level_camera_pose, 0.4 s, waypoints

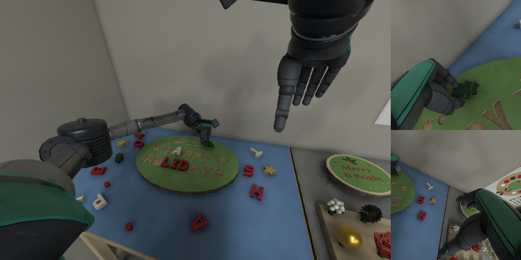R 157 141 271, 0 100 0, 55 0 84, 96, tips 15 -12 123, 21 106 124, 4 106 125, -13 107 122, -28 104 102. L 27 477 629, 1 100 1, -50 1 -87, 9, tips 15 -30 124, 15 -63 126, 7 -45 63, -10 -43 56, -22 -42 51. Base. Head 33 29. Camera 522, -2 55 84, 100 4 0
R539535318500600500555500584096t500500500i500500500m500500500r500500500l500500500 L507619407501600501450501413009t500500500i500500500m500500500r500500500l500500500 B500500500 E500500

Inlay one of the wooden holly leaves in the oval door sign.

L507622407501600501450501414000t501487497i502513496l500500501
